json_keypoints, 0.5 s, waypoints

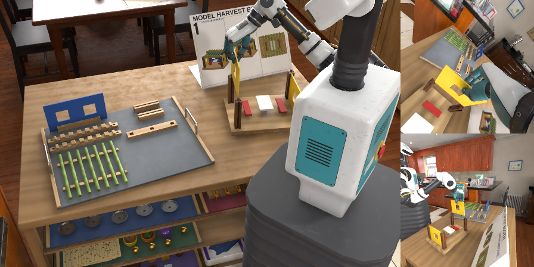R 496 -399 261, 6 5 -100, 60 80 8, 0, tips 16 40 124, 21 54 126, 4 52 125, -13 48 122, -27 51 109. Base. Camera -232 787 1076, 46 -62 -64, -81 -59 -2
{"arm": {"points": [488.6, -405.1, 380.5, 490.0, -407.0, 260.1, 501.9, -391.0, 261.7], "thumb": [15.5, 40.2, 124.0], "index": [20.8, 54.3, 125.6], "middle": [4.4, 52.3, 124.9], "ring": [-13.0, 48.5, 121.9], "little": [-27.5, 50.7, 109.0]}, "base": [0.0, 0.0, 0.000]}

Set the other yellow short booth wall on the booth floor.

{"arm": {"points": [488.2, -405.4, 369.7, 490.1, -407.2, 249.4, 501.9, -391.2, 251.0], "thumb": [11.8, 70.5, 108.8], "index": [19.2, 32.5, 114.7], "middle": [4.3, 46.9, 122.0], "ring": [-11.4, 41.8, 118.6]}}
